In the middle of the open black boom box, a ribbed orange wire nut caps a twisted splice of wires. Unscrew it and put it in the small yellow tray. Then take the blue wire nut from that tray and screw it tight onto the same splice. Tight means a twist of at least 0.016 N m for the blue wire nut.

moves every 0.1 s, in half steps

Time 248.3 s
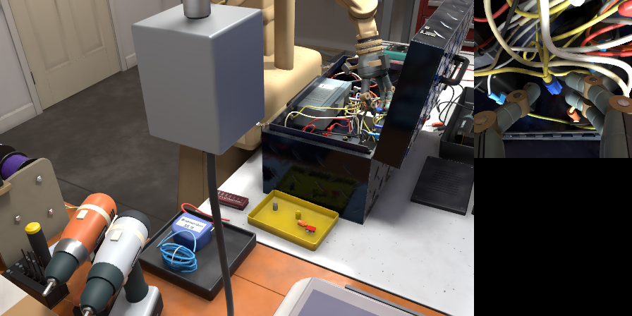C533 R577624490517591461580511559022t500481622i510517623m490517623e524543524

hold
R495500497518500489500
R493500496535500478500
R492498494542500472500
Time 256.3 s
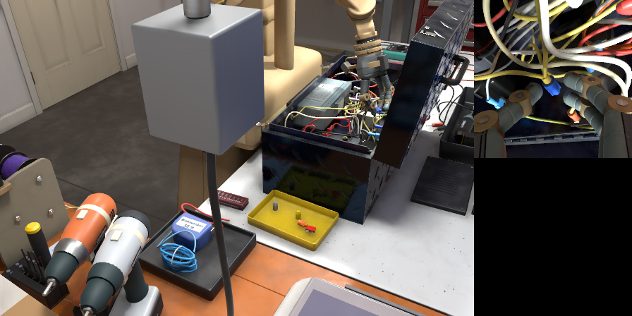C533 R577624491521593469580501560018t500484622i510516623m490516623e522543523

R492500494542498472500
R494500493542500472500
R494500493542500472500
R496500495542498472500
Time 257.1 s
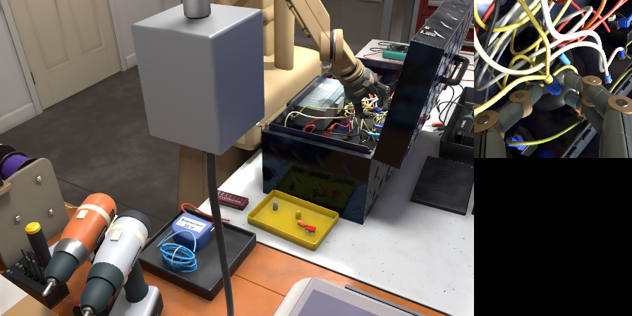C533 R576625489558576527566436540019t500483622i510516623m490516623e514545504

R495502495542498472500
R495504497542498472500
R497504497542498472500
R495504497540500472500
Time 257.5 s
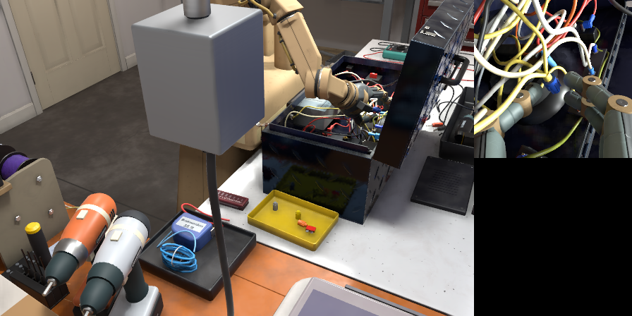C533 R576625489571550549550415516019t500483622i510516623m490516623e512558493

R496502499524500483500
hold
hold
hold
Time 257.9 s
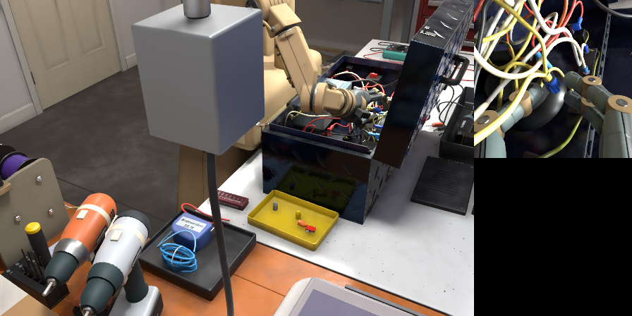C533 R576625489573544552546412510019t500483622i510516623m490516623e512563491

hold
hold
hold
R498500501
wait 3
Rt500504500i500495500m500495500
hold
Ri500495500
Rt500504500i500495500m500495500
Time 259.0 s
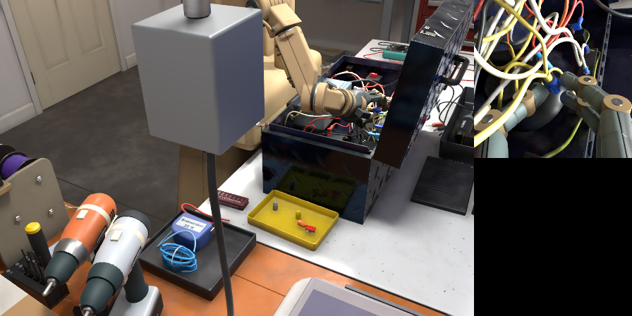C533 R576625489573544552546412510011t500487622i510512623m490512623e512563491

Rt500504500i500495500m500495500
Ri500495500m500495500
Rt500504501i500495500m500495500
Rt500499500i500500499m500495500
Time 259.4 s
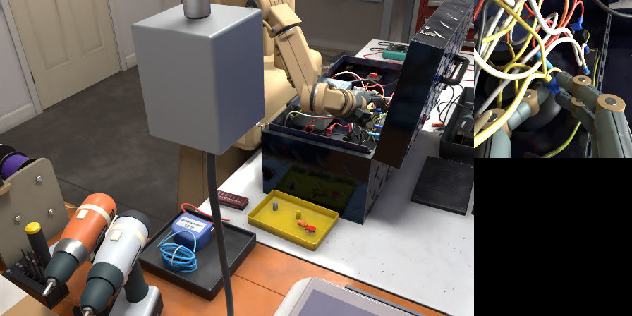C533 R576625489573544552546412510004t500490622i510508624m490507623e512563491

Ri500500499m500495500
Rm500495500
Rm500494500
Rt500504499i500497499m500498499
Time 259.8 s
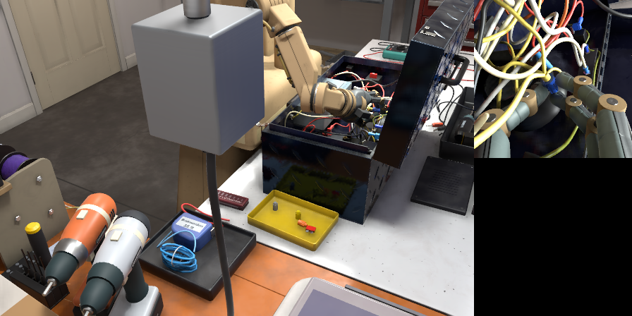C533 R576625489573544552546412510003t500488622i510509623m490502624e512563491

Rt500506498i500496499m500498498
hold
Ri500495499m500499499
Rt500505498i500495498
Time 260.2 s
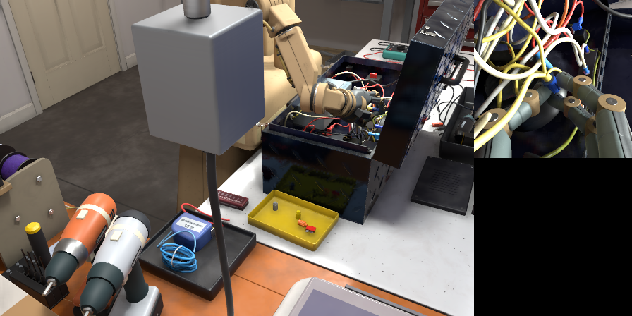C533 R576625489573544552546412510000t500491621i510509623m490500622e512563491

Rt500503499i500496498
hold
hold
R498498501491500505500
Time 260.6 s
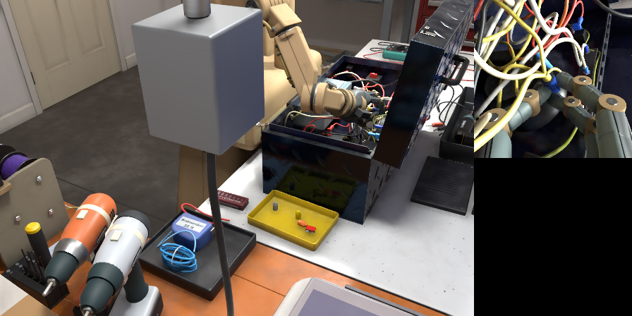C533 R576625489573544552546412510000t500491622i510509623m490500622e512563491

R499496502479500512500
R499494502474502518500
R499494502472502520500
R499496502471500521500
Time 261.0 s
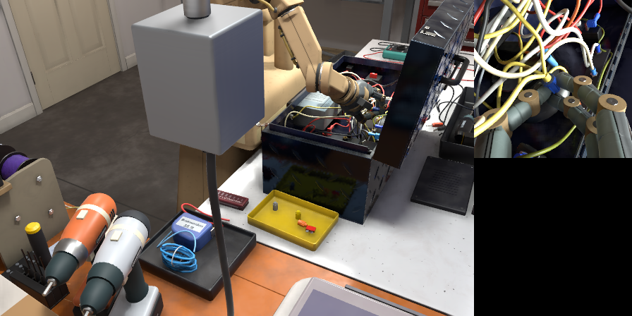C533 R576625489568561542556421525000t500491622i510509623m490500622e513554496

R499496502470500519500
R499494502470500519500
R499494502470500519500
R499496502470502519500
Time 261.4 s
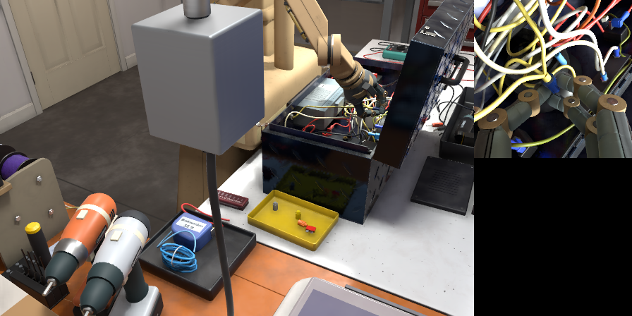C533 R576624489558578526566437542000t500491622i510509623m490500622e514546503

R499498504472502520500
R499498504472500520500
R499496502470500519500
R499496502470502519500
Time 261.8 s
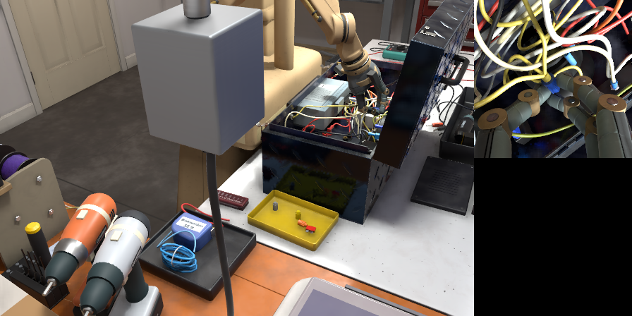C533 R577624490546589507574458553000t500491622i510509623m490500622e515541511

R499498504470502519500
R499498504470502519500
R499498502472502520500
R499498502472502520500
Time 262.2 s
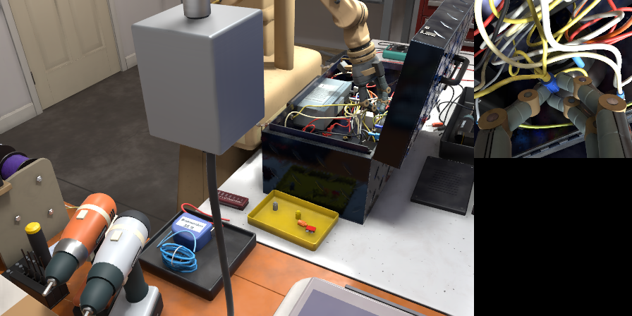C533 R577624490532594486579482559000t500491622i510509623m490500622e518540518

R499498502470500519500
R499500502470500519500t500504499
R501500502470502519500i500496499
R500498500479502512500
